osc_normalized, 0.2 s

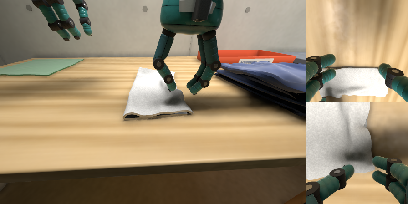R 402 -51 59, -1 5 -100, 5 -100 -5, 25, tips 0 -12 145, 12 29 146, -12 29 146. L 494 168 151, 6 -14 -99, 100 1 6, 60, tips 0 39 146, 12 -38 146, -12 -38 147. Base. Head 0 32. Camera 188 0 150, 85 0 -53, 0 -100 0

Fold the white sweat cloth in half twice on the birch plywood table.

[0.047, -0.004, 0.052, 0.000, 0.000, 0.000, 0.61, 0.000, 0.000, 0.000, 0.000, 0.000, 0.000, 0.000, 0.000, 0.000, 0.000, 0.000, 0.000, 0.000, 0.000, 0.000, 0.04, 0.000, 0.000, 0.000, 0.000, 0.000, 0.000, 0.000, 0.000, 0.000, 0.000, 0.000, 0.000, 0.000, 0.000]
